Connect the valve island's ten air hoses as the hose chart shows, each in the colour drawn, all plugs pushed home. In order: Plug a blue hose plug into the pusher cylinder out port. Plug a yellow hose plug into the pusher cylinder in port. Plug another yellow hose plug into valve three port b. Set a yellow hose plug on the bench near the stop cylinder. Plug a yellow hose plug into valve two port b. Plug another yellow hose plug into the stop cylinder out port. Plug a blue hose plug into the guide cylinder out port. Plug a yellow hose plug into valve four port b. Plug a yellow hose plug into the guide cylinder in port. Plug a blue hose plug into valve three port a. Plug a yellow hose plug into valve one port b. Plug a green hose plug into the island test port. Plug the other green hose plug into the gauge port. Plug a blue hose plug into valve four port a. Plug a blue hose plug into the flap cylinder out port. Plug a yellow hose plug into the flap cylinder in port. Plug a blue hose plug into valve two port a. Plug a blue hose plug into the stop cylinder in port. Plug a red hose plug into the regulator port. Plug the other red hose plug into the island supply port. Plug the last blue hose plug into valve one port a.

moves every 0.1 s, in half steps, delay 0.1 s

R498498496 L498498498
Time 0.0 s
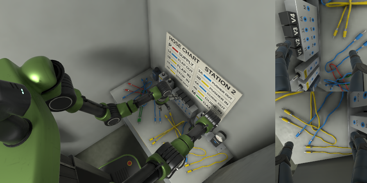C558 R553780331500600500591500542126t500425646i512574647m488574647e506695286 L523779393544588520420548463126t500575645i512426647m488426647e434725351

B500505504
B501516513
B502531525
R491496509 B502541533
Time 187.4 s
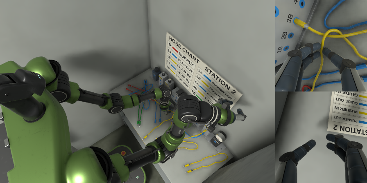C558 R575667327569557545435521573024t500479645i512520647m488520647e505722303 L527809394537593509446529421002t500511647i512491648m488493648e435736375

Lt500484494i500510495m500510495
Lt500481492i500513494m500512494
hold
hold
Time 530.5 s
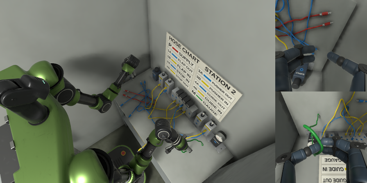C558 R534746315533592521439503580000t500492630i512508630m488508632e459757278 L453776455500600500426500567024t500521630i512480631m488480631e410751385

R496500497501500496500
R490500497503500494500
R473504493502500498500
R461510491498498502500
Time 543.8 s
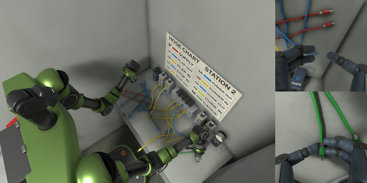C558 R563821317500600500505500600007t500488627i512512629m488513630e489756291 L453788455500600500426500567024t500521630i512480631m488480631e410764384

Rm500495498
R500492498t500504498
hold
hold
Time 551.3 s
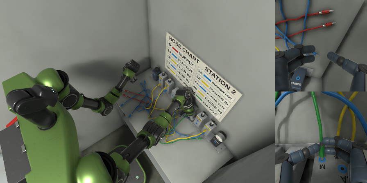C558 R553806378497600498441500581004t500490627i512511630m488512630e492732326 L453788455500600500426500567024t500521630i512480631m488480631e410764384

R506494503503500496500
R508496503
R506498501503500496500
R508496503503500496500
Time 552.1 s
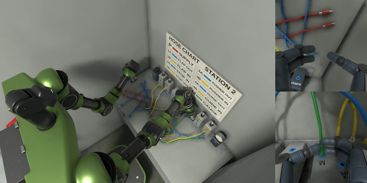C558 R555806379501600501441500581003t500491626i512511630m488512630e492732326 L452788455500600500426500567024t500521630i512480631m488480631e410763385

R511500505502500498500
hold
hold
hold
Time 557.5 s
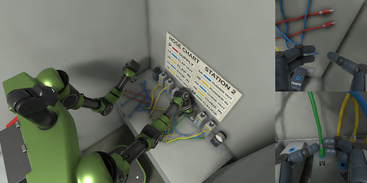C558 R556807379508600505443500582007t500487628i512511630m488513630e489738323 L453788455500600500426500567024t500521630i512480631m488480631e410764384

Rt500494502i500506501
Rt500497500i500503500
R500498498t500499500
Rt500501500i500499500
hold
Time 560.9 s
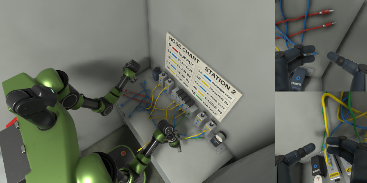C558 R534797332535591522483483597022t500480630i512519631m488519631e455770276 L453788455500600500426500567024t500521630i512480631m488480631e410763385

hold
R500498498
R500488498e502488502 L498488498e502488500
R500472498e502474502 L498472498e502472500
R498458498e502458502 L500456498e502458500
R498456498e502454502 L500454498e502454500
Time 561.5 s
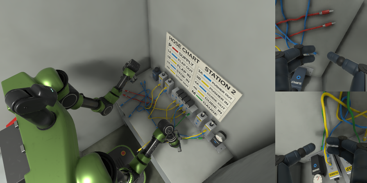C558 R534795332535591522483483597022t500480630i512519631m488519631e455768276 L453786455500600500426500567024t500521630i512480631m488480631e410762385

R498464498e502464502 L500464498e502464500
hold
hold
hold
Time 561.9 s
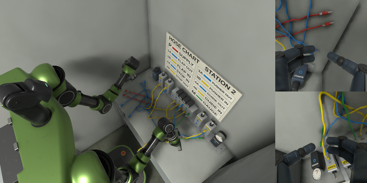C558 R534789332535591522483483597022t500480630i512519631m488519631e455761276 L453780455500600500426500567024t500521630i512480631m488480631e410755385

R500498498
L498496498
hold
R500500496t500498500i500503500m500502500
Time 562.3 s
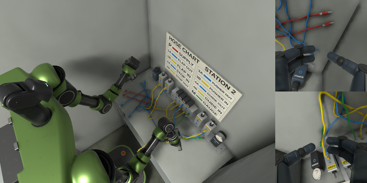C558 R534789332535591522483483597022t500480630i512519631m488519631e455761276 L453780455500600500426500567024t500521630i512480631m488480631e410755385

R503500490
R510502483498500502500t500495500i500506500m500505500
R519504471495498509500t500494500i500507500m500507500
R526506463492498513500i500505500m500505500
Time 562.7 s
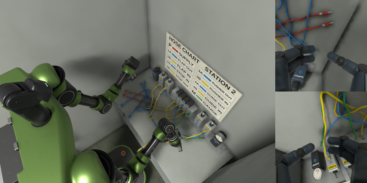C558 R535789331535591522483483597027t500477630i512522631m488521631e455761276 L453780455500600500426500567024t500521630i512480631m488480631e410755385

R529510456488496516500t500491501i500509501m500509501
R529514454488496516500t500495500i500504500m500504500
R529520456488496516500t500489508i500511508m500511508
R525524461486498518500t500497501i500503501m500504501
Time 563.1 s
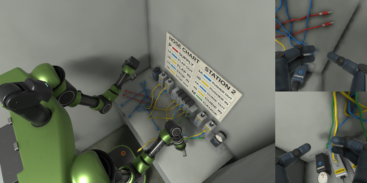C558 R540791324526595517482487598044t500469630i512530631m488530632e459761277 L453780455500600500426500567024t500521630i512480631m488480631e410755385

R524530467486498518500t500490511i500510511m500510511
R521534475486498520500t500494507i500506507m500506507
R516544486486498518500t500490510i500512510m500512510
R512548497488498518500t500496505i500504505m500504505
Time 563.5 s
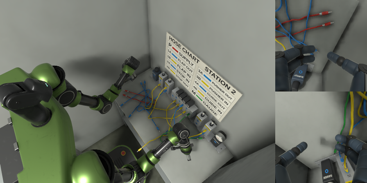C558 R544797317514599510482493598064t500459640i512540641m488540642e464759280 L453780455500600500426500567024t500521630i512480631m488480631e410755385

R509550505488500516500t500490503i500510503m500510503
R507546509490500515500t500496501i500503501m500503501
R505540511493500511500t500489500i500510500m500510500
R503534510497500506500t500496500i500504500m500504500
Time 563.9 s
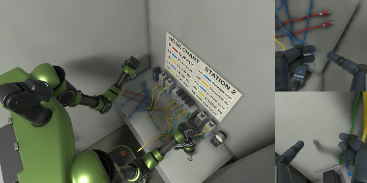C558 R546806318503600502481499598082t500450645i512549646m488549647e471757284 L453780455500600500426500567024t500521630i512480631m488480631e410755385

R503526506t500489500i500511500m500511500
R500518504t500487500i500513500m500513500
hold
hold
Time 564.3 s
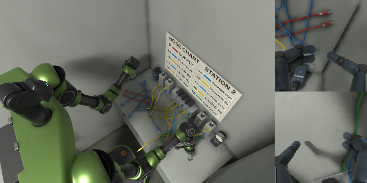C558 R547812319500600500481500598103t500439645i512560647m488560647e473756286 L453780455500600500426500567024t500521630i512480631m488480631e410755385

hold
hold
R496504515
R494510531
R491512543
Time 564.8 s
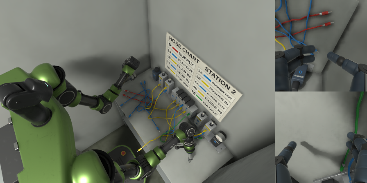C558 R547812320500600500482500598116t500433645i512566647m488566647e473756286 L453780455500600500426500567024t500521630i512480631m488480631e410755385

R490510546
R491512537
R493512525500500500500
R495514509
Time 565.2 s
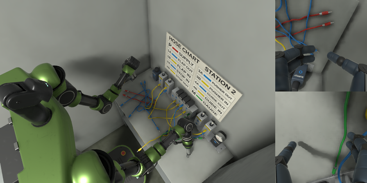C558 R545814328500600500482500598116t500433645i512566646m488566647e475754290 L453780455500600500426500567024t500521630i512480631m488480631e410755385

R498512496
R498506486
R499502478500502500500
R498500470500506500500
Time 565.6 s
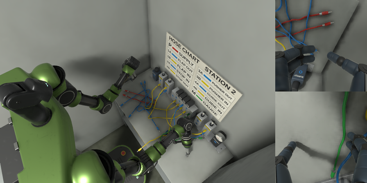C558 R545817329500600500482500598116t500433645i512566646m488566647e475754290 L453780455500600500426500567024t500521630i512480631m488480631e410755385

R499500460500508500500
R498500454500508500500
R498498450500508500500m500501499
R496500450500508500500
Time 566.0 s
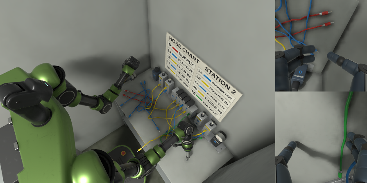C558 R545817321500600500486500599116t500433645i512566646m488566647e473756286 L453780455500600500426500567024t500521630i512480631m488480631e410755385

R496498450500508500500m500501500
R498500450500508500500
R498498452498508500500m500500501
R499498458498508500500
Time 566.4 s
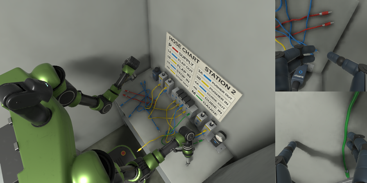C558 R544817314500600501490499600117t500433645i512566646m488567646e471757282 L453780455500600500426500567024t500521630i512480631m488480631e410755385

R498498464500506500500m500499500
R500498472500504500500
R499498478
R499500488500502500500
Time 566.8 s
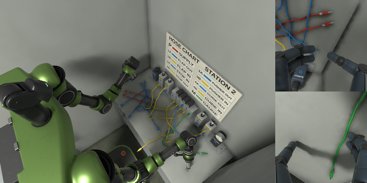C558 R544817306500600500495500600116t500433645i512566646m488566647e469758279 L453780455500600500426500567024t500521630i512480631m488480631e410755385

hold
hold
R500498498
Rt500502500i500499500m500499500
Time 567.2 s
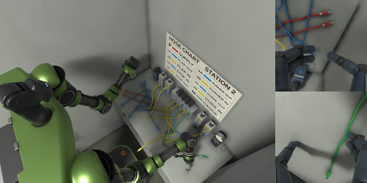C558 R544817305500600500495500600116t500433645i512566646m488566647e469759279 L453780455500600500426500567024t500521630i512480631m488480631e410755385

R498490500500500498500t500501500
R498480502t500505500i500495500m500496500
R503470510503500496500t500506500i500494500m500495500
R510464515505500493500t500509500i500491500m500491500
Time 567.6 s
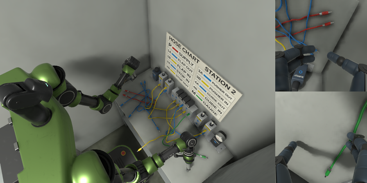C558 R544815306501600500495500600110t500436645i512563646m488563647e468759279 L453780455500600500426500567024t500521630i512480631m488480631e410755385

R524472517505504493500t500512500i500487500m500488500
R538482515503508496500t500513500i500487500m500488500
R548492512502512498500t500513499i500487500m500488500
R552494512500514500500t500512493i500487493m500488495
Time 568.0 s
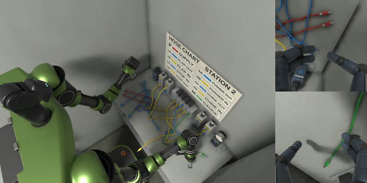C558 R550810309504600503498497600083t500450645i512550646m488551647e473757282 L453780455500600500426500567024t500521630i512480631m488480631e410755385

R552496510498514502500t500513488i500488489m500488491
R551496508498516502500t500509489i500487485m500486485
R553496507499516504500t500511490i500489490m500489488
R553498505499516504500t500511494i500489494m500490492
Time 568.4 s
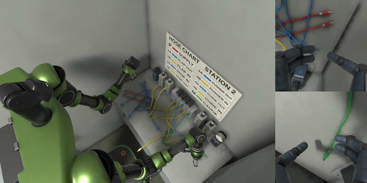C558 R559810311503600502508498600051t500464634i512533634m488533635e484752287 L453780455500600500426500567024t500521630i512480631m488480631e410755385

R547498504499512504500t500510497i500491499m500491498
R538500501498510502500t500502498i500494499m500498499
R526498501498508502500t500507496i500491498m500494498
R518498500500506500500t500505500i500497500m500495500
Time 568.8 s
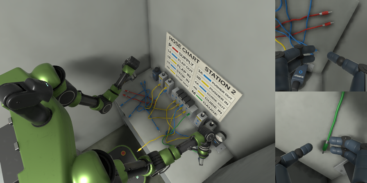C558 R567810312501600501515499599033t500474630i512523631m488525631e492747289 L453780455500600500426500567024t500521630i512480631m488480631e410755385

R508498499500504500500t500507498i500497499m500495499
Rt500500502i500501501m500499501
R500498498t500502499i500497499m500498499
Rt500507497i500494498m500494498
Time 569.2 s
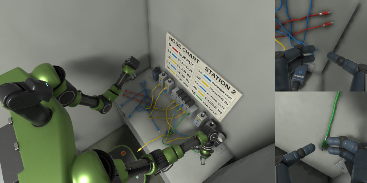C558 R569810312500600500518500598023t500480628i512519630m488521630e495744291 L453780455500600500426500567024t500521630i512480631m488480631e410755385

Rt500500501i500501501m500499501
hold
R500500500500504500500
R502502502500510500500
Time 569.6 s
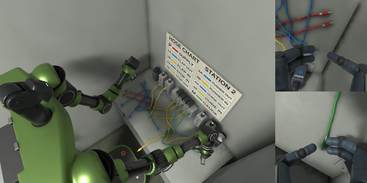C558 R570810312500600500518500598020t500481628i512518630m488519630e495744291 L453780455500600500426500567024t500521630i512480631m488480631e410755385

R507508505500520500500
R509514507500526500500
R511520509500530500500
R511524509500532500500
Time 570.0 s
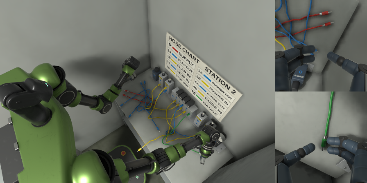C558 R571812313500600500528500596023t500479629i512520631m488520631e499741292 L453780455500600500426500567024t500521630i512480631m488480631e410755385

R509530507500528500500
R507534507500524500500
R504532503
R500526502502508498500i500499500m500499500
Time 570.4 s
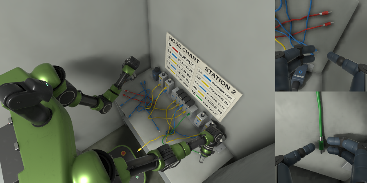C558 R573818314500600499545501590023t500479629i512520631m488520631e507734295 L453780455500600500426500567024t500521630i512480631m488480631e410755385

R498518498t500503499i500498499m500498499
R496512499t500501500i500499500m500499500
R496506499t500503499i500498499m500498499
Rt500500501i500499500m500499500
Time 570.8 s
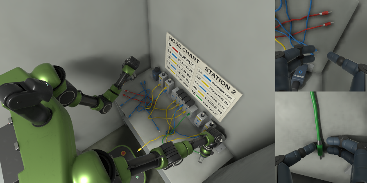C558 R574822314501600500548500588021t500481629i512519631m488519630e510730296 L453780455500600500426500567024t500521630i512480631m488480631e410755385

hold
Rt500502501i500496500m500496500
Rt500503501i500495500m500495500
Rt500504501
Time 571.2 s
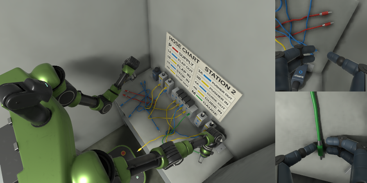C558 R573822314501600500548500588017t500482628i512517630m488516630e511729296 L453780455500600500426500567024t500521630i512480631m488480631e410755385

Rt500503501i500495500m500495500
Rt500503501i500495500m500495500
Rt500499501i500495500m500500501
Ri500498500m500501500
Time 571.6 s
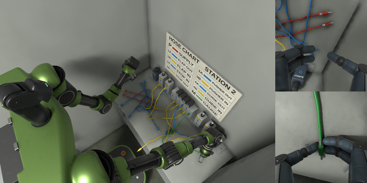C558 R573822314501600500548500588009t500486628i512512630m488512631e511729296 L453780455500600500426500567024t500521630i512480631m488480631e410755385

Rt500502500i500499499m500498499
Rt500505498i500497498m500495498
Rt500507497i500496497m500494497
hold
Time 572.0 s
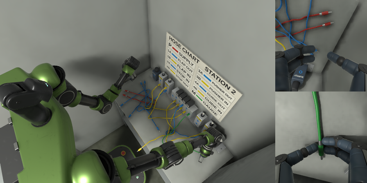C558 R573822315501600500548500588008t500486628i512510630m488512631e511729297 L453780455500600500426500567024t500521630i512480631m488480631e410755385

hold
hold
R496498499
R496496499
R496492499
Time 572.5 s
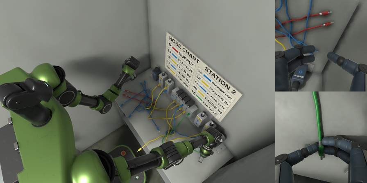C558 R574822315501600500548500588006t500487628i512510630m488511630e510729296 L453780455500600500426500567024t500521630i512480631m488480631e410755385

R496488497
R498482496
R498480496
R498484498
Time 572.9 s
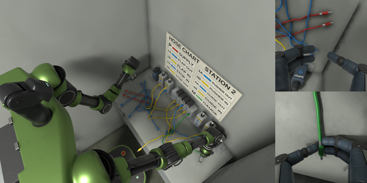C558 R573821315501600500548500588006t500487628i512510630m488511630e509732296 L453780455500600500426500567024t500521630i512480631m488480631e410755385

hold
hold
hold
R498492496500496500500
R496486497500490500500
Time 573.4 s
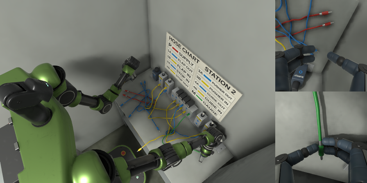C558 R573819315501600500548500588006t500487628i512510630m488511630e508733295 L453780455500600500426500567024t500521630i512480631m488480631e410755385

R496476497500484500500
R494470499500478500500
R496468499500476500500
R498468498500474500500
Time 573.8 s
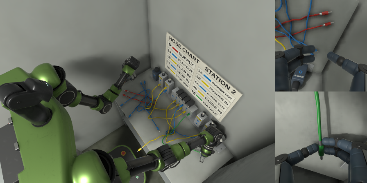C558 R573816314501600500540500592006t500487628i512510630m488511630e504736294 L453780455500600500426500567024t500521630i512480631m488480631e410755385

R500470498500474500500
R498474500500474500500
R498478500500474500500
R500478500498474500500
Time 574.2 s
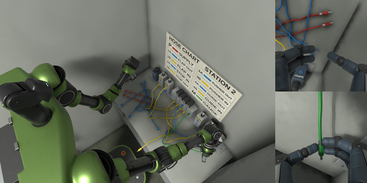C558 R573810314500600500524499597006t500487628i512510630m488511630e500740293 L453780455500600500426500567024t500521630i512480631m488480631e410755385

R500480500498474500500
R500480502500474500500
R502482504500474500500
R503484506500474500500
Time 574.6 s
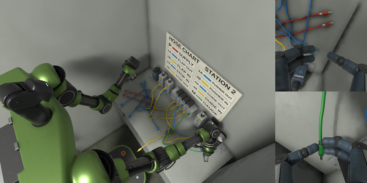C558 R573807315500600500508500600006t500487628i512510630m488511630e498742293 L453780455500600500426500567024t500521630i512480631m488480631e410755385

R505484505500474500500
R505486505500476500500
R502490504500482500500
hold
